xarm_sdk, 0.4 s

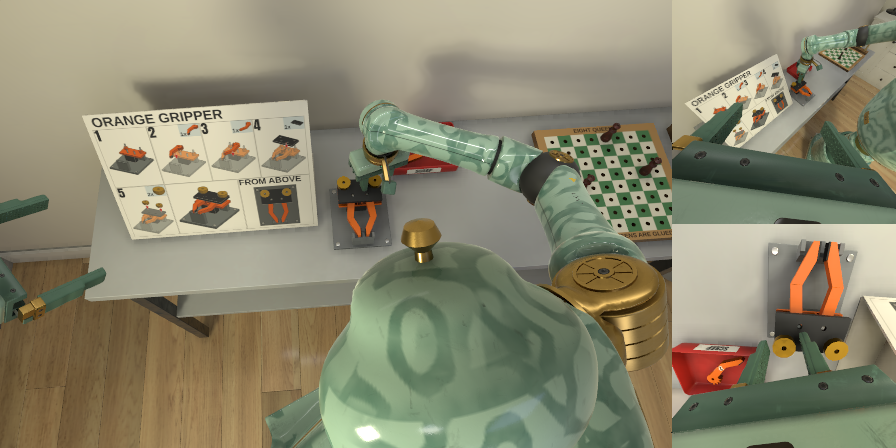R 476 -224 85, 0 1 -100, 11 99 1, 43. L 423 267 466, 27 -77 -57, -96 -24 -13, 110. Base. Camera 97 67 993, 34 -17 -93, -47 -88 -1
right.set_servo_cartesian([476.3, -224.5, 84.8, 179.6, 0.0, 173.6])
right.set_gripper_position(330)
left.set_servo_cartesian([423.2, 266.7, 466.0, -167.3, -54.0, -86.2])
left.set_gripper_position(850)
base.move(0.0, 0.0, 0.0)

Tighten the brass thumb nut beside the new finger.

right.set_servo_cartesian([477.5, -223.9, 85.1, 179.7, 0.1, 181.9])
right.set_gripper_position(123)
left.set_servo_cartesian([423.1, 266.5, 466.0, -167.2, -54.0, -86.2])
base.move(0.2, 0.2, 0.0)
